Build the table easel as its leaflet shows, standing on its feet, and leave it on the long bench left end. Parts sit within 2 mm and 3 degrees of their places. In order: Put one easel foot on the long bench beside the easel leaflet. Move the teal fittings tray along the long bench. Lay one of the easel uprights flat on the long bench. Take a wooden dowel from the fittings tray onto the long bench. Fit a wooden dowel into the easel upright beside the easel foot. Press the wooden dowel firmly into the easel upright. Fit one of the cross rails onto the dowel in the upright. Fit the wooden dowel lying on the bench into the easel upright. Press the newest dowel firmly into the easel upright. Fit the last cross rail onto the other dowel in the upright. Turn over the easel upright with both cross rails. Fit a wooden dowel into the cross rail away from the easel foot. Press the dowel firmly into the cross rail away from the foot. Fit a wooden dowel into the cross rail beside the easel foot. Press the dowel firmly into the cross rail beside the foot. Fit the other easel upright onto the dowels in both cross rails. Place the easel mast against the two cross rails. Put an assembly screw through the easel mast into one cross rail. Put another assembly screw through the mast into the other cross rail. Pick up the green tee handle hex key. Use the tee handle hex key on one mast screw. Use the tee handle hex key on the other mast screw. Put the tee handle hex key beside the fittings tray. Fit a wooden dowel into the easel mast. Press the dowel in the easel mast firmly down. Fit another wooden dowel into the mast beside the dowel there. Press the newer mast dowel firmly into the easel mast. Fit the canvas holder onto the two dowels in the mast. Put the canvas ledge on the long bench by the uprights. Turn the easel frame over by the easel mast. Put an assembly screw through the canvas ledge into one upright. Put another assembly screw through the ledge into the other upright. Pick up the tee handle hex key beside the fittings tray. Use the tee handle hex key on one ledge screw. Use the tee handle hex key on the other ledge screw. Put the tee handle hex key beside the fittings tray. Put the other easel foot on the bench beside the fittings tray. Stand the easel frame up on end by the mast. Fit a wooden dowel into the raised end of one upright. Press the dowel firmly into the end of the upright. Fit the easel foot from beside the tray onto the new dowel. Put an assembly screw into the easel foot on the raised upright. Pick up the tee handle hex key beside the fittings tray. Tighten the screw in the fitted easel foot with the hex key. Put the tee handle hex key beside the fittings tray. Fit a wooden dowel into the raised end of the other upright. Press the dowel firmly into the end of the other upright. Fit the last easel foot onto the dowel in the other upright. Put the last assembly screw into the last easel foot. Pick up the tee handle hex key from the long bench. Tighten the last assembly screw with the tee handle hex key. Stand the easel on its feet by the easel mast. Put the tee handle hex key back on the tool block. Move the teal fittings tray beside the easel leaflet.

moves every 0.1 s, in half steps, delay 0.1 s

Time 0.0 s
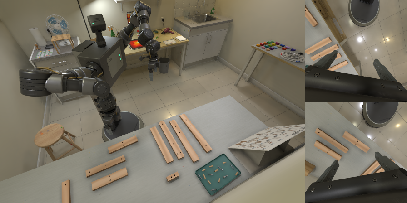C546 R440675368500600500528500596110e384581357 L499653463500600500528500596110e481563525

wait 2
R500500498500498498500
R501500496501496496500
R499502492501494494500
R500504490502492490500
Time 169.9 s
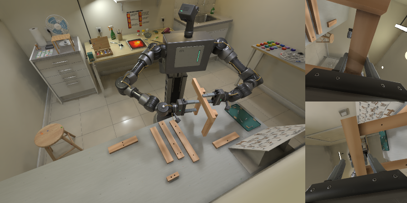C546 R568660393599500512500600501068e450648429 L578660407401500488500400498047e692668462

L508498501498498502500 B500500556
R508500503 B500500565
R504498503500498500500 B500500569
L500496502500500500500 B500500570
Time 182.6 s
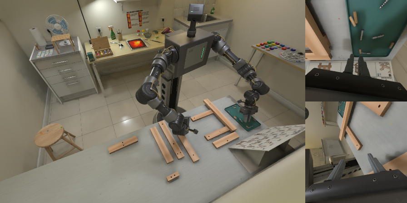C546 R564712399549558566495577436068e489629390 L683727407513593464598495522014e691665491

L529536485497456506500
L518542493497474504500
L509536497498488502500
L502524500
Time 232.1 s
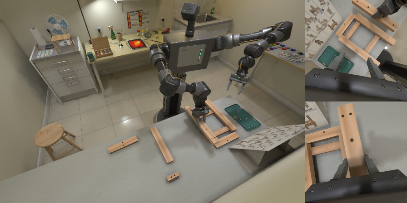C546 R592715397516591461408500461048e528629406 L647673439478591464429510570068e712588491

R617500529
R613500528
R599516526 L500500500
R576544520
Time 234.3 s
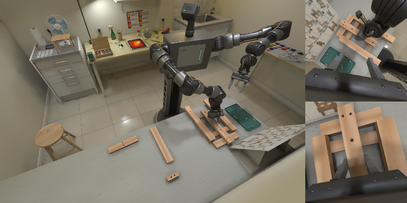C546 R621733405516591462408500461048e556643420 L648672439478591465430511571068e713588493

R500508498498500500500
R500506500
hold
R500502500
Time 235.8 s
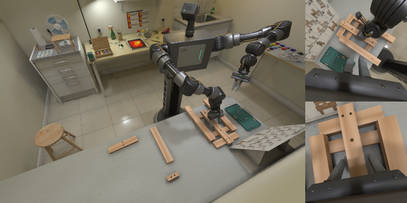C546 R621735404516591461408500461069e556644421 L648672439478591465430511571015e713588493

R497482508e503480496 L515520495507502493500
R489466516500500498500e488472486 L535544488515502486500
R479452529503500492500e470468474 L556570482522502478500e487532447
R459448535509496483500 L573590476529504473500
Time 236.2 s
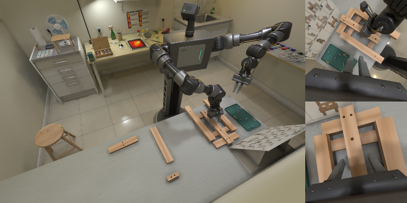C546 R620730407517590461408501461069e556641420 L653678438483594471432510572015e712589490

R435454543517492471500 L582596472534504469500e475554422
R414460548523488459500 L585598470535504466500e463554414
R405460556527488452500 L579600469535504466500e448554405
R402460560527488450500 L579602469535504466500e436552403
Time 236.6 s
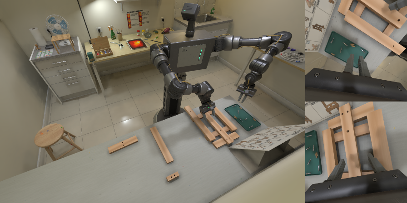C546 R605720417542587476415529457069e523639406 L671700431506600497436506577015e704601471

R402458562527488450500 L583602468533504465500
R404460560527486450500 L583596470530506467500
R406458558527486450500 L578590475530506469500
R416462550524488456500 L564584481525504474500
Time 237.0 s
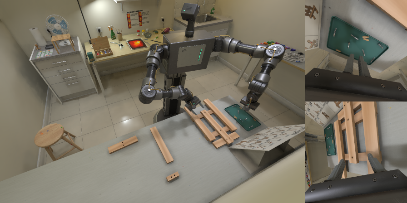C546 R588713427567574493431559459069e489647407 L685718426525595517439502579015e694611457

R434468537518492465500 L546582482518502481500
R459478523510494475500 L531572487510502488500
R484490509 L516554493503502492500
R498498502 L504532499
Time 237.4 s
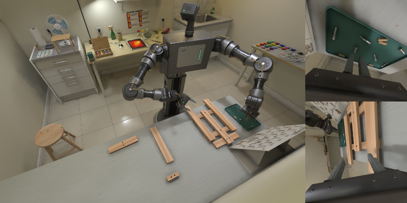C546 R576707434581558504447576463069e459654420 L693733423536589528441499580015e680627446

hold
R498500500
hold
hold
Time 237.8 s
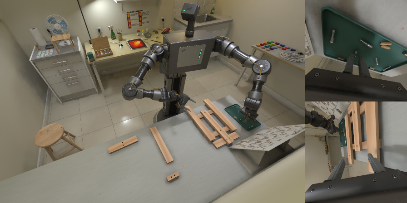C546 R576707434582558504448577463069e458654421 L693736423537589527441500581015e679630445

L501504496500498500500
L503508496500496500500
L501514496500496500500
L500516498
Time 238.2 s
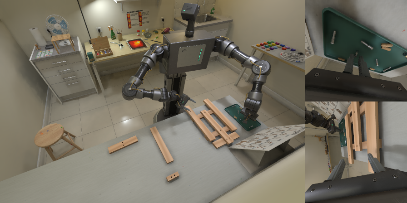C546 R576707434582558504448577463069e458654421 L693737423536589528439500580015e678631445

L500516500500498500500
L500510500
L500504500
hold
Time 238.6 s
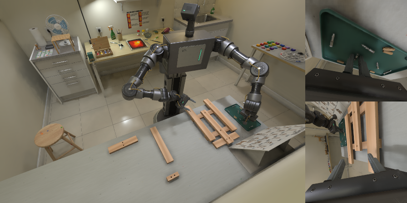C546 R576707434582558504448577463069e458654421 L693739423536589528438500579015e677634445

hold
L500500500500500500485
hold
hold
hold
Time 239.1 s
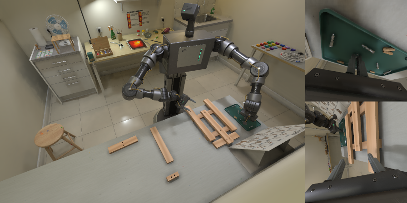C546 R576707434582558504448577463069e458654421 L693739423536589528438500579005e677634445

L500498500
L500486500
L500470502
L500444502
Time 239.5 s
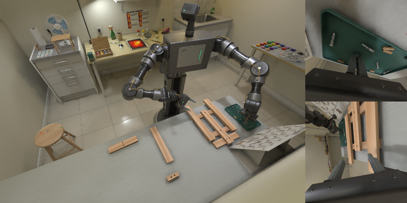C546 R576707434582558504448577463069e458654421 L693737422536589528439500579005e678632445

L499420504
L493400503498500502500
L485394505497500506500
L464414506491500515500
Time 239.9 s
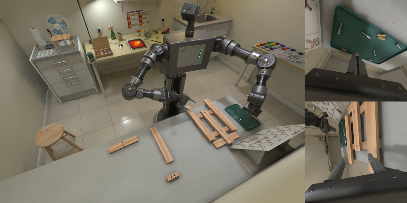C546 R576707434582558504448577463069e458654421 L692719423535590526439501579005e683617448

L442444508485502526500
L417476512479504537500
L402494513474504544500
L392502515471504550500
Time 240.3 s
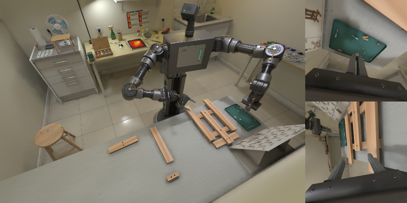C546 R576707434582558504448577463069e458654421 L680711425519597515441499580005e691610455

L389504517469506549500
L389502519469506551500
L389498519469506551500
L389496517469504551500
